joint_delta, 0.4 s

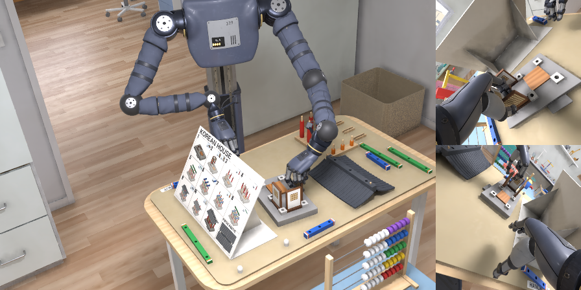R joints 32 35 -89 123 -4 -78 75, 333 -45 102, 0 0 -100, 96 29 0, 96, tips 15 -12 123, 21 106 124, 4 106 125, -13 107 122, -28 104 102. L joints 43 17 -31 52 67 -74 -76, 611 156 111, 2 1 -100, -15 99 0, 24, tips 15 -27 124, 24 -66 126, 7 -66 126, -10 -41 63, -21 -40 57. Torso joints 821. Base. Camera 2047 -252 1263, -83 8 -55, 15 98 -9

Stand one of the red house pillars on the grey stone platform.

Rt500500500m500500500r500500500 L501507501524500488518499t500499500i500500500m500499500r500500502l501501503 B500500500
